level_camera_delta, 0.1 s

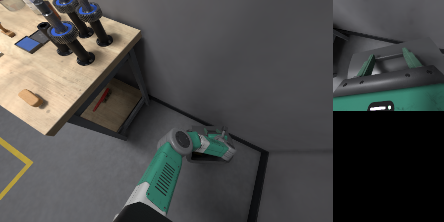R 320 792 159, 3 77 63, 100 0 -4, 75. Base. Camera 1309, 0 93 36, 100 0 0

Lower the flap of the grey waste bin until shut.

R500526503488499501497 B500500500
